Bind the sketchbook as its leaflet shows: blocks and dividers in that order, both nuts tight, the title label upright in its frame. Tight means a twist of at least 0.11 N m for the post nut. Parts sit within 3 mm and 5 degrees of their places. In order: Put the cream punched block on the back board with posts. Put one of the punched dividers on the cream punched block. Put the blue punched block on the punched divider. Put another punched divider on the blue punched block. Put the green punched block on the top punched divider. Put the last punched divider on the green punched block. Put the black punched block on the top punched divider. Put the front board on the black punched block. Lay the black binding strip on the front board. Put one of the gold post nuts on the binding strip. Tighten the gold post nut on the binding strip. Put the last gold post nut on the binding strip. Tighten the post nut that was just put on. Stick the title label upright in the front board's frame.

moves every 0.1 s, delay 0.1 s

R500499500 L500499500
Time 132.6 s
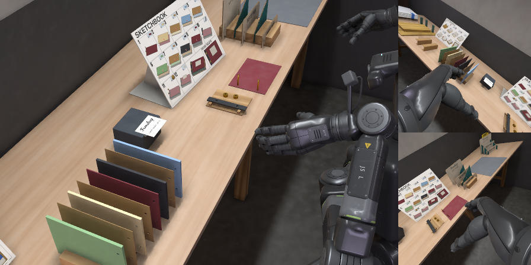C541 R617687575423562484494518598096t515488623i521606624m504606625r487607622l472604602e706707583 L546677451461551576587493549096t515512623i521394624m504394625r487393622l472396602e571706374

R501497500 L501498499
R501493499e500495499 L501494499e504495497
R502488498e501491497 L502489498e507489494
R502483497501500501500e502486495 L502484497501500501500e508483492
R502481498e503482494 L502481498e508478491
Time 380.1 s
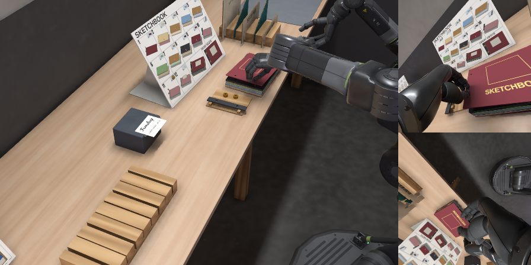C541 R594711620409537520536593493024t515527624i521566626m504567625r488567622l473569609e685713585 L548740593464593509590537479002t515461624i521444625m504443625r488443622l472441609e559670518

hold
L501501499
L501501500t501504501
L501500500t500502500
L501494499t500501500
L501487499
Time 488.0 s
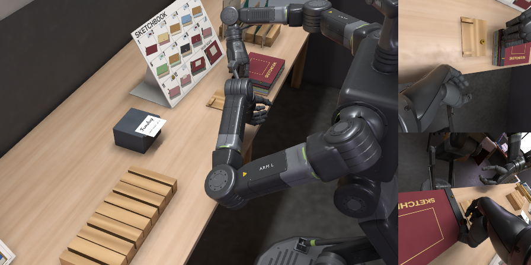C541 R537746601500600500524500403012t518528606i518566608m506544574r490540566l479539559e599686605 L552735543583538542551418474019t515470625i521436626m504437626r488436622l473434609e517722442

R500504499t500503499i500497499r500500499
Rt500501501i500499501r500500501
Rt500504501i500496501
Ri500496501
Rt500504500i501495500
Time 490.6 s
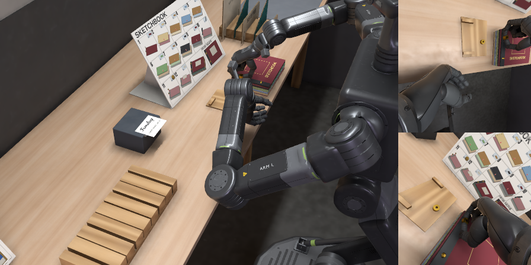C541 R537748602500600499403500525004t517533607i518559608m507545563r490543556l478542551e636681612 L552735543583538542551418474019t515470625i521436626m504437626r488436622l473434609e517722442

R501499498500536500500e483504500
R501499498500537500500
R501499499500526500500
R501499499500512500500
hold
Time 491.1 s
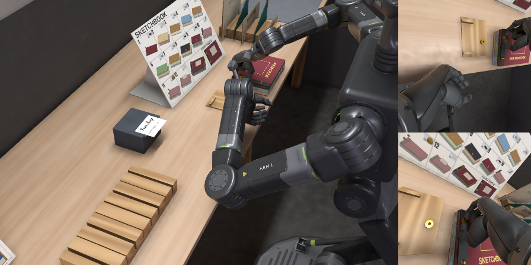C541 R537748602499600499430500571004t517533607i518559608m507545563r490543556l478542551e629684612 L552735543583538542551418474019t515470625i521436626m504437626r488436622l473434609e517722442

R501499499500501499500
hold
hold
Rt502508496i501492496
Rt501503499i501497499
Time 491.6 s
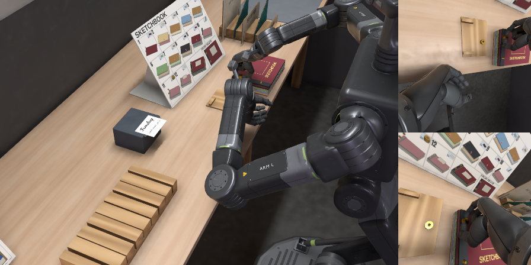C541 R537748602500600499431501572004t517533607i518559608m507545563r490543556l478542551e627684612 L552735543583538542551418474019t515470625i521436626m504437626r488436622l473434609e517722442

Rt500499500i500501500
Rt500499500
R500499498t500498500i500502500
Rt500497501i500502500
Rt500494501i499507500m500499502r500499501l500499501
Rt500496500m500499506r500499502l500500503
Rt500497500i499506499r500498506l500499504
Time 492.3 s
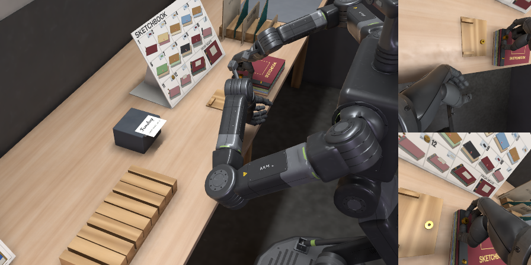C541 R537748602500600499431501572012t517528608i518565608m507544564r490543556l478542552e627684612 L552735543583538542551418474019t515470625i521436626m504437626r488436622l473434609e517722442

Rt500499498m500500506r500499504l501497504
R500498499t500501499i499501500m500500506r500497504l501498505
R500495499i500498500r500498504
R500491499501497500500l500500502
R500490499500480500500m500500501l500500502
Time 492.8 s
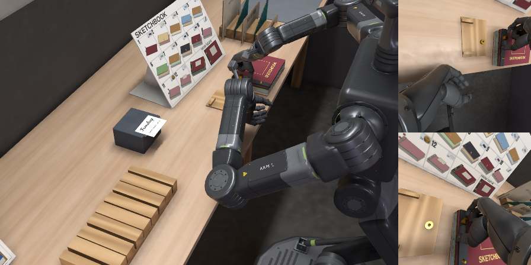C541 R537747602500600499431501572013t517527606i517567608m507544573r490539564l479539558e627684612 L552735543583538542551418474019t515470625i521436626m504437626r488436622l473434609e517722442

R500491499500462500500r500501501e524488501
R501493500500456501500r500501501e522487500
R501496499500459501500r500501501e516490500
R500498499500462501500
R499499499500463500500
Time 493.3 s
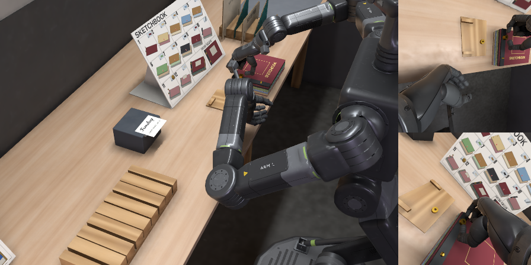C541 R537744602501600500401501517012t517528606i517567607m507544574r490540566l478539560e636679612 L553735543583538542551418474019t515470625i521436626m504437626r488436622l473434609e517722442

R499498500500464500500
R499498499500463501500
R500498499499462501500
R500499498499459500500e477504500
R499499497500454500500
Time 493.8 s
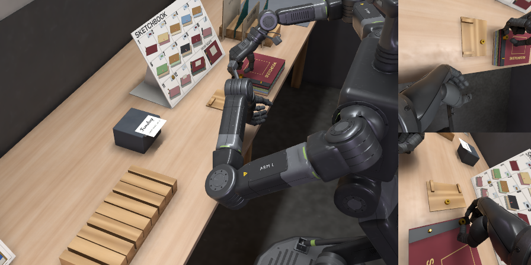C541 R537744602501600500412501452013t517528606i517567607m507544574r490540566l478539560e633680612 L552735543583538542551418474019t515470625i521436626m504437626r488436622l473434609e517722442

R499498497500449501500
R500499497500445500500
R500499498500442500500e445505489
R500499498500444500500
R500498498501453500500
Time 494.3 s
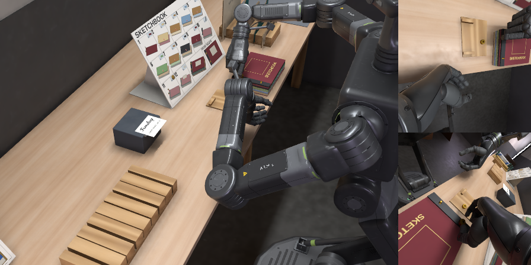C541 R536744602500600500478500403013t517528606i517567607m507544574r490540566l478539560e611684609 L552735543583538542551418474019t515470625i521436626m504437626r488436622l473434609e517722442

R501498498501472499500
R502498499501488499500
R502499500
R501499499501499500500
hold
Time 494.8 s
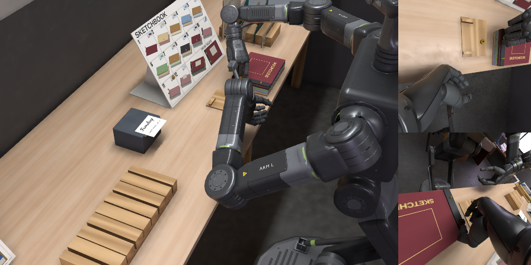C541 R536744601500600500524500403013t517528606i517567607m507544574r490540566l478539560e599684605 L553735543583538542551418474019t515470625i521436626m504437626r488436622l473434609e517722442

hold
R500502499t500501500i500499500
R501506499t500502499i500498499l500500499
R501508499t500502500i500498500l501500500
R501507499t500503499i500498499l501500499
